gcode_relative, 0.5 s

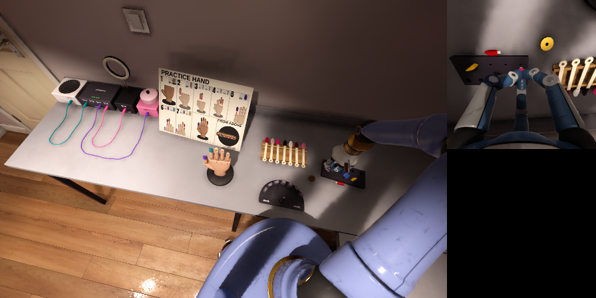R 544 7 74, 0 0 -100, 29 96 0, 0, tips 0 -6 146, 7 4 146, -7 4 147. Base. Head 33 59. Camera -3 188 825, 43 28 -86, 54 -84 0

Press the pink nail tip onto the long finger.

G91 G1 X-47.7 Y71.7 Z79.0 A0.5 B-1.4 C2.0 S1.0
